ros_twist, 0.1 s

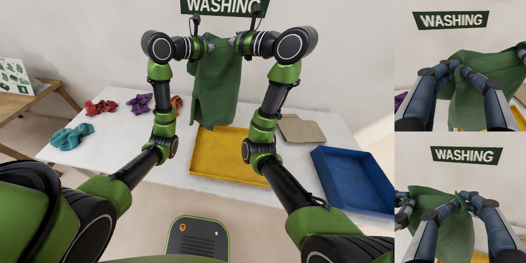R 700 -59 606, 96 19 -21, 21 -97 10, 0, tips 0 -2 143, 12 7 148, -12 12 143. L 702 65 584, 96 -20 -21, -22 -97 -10, 0, tips 0 6 144, 12 -8 145, -12 -8 145. Base. Head 8 52. Camera 110 12 789, 61 9 -79, 14 -99 0

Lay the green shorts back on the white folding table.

right_twist: {linear: {x: 0.000, y: 0.000, z: 0.000}, angular: {x: 0.00, y: 0.00, z: 0.00}}
right_gripper: {position: 0.000}
right_thumb: {thumb_x: 0.000, thumb_y: 0.000, thumb_z: 0.000}
right_index: {index_x: 0.000, index_y: 0.000, index_z: 0.000}
right_middle: {middle_x: 0.000, middle_y: 0.000, middle_z: 0.000}
left_twist: {linear: {x: 0.000, y: 0.000, z: 0.000}, angular: {x: 0.00, y: 0.00, z: 0.00}}
left_gripper: {position: 0.000}
left_thumb: {thumb_x: 0.000, thumb_y: 0.000, thumb_z: 0.000}
left_index: {index_x: 0.000, index_y: 0.000, index_z: 0.000}
left_middle: {middle_x: 0.000, middle_y: 0.000, middle_z: 0.000}
cmd_vel: {linear: {x: -0.052, y: 0.303}, angular: {z: -0.01}}
head: {pan: 0.00, tilt: 0.00}
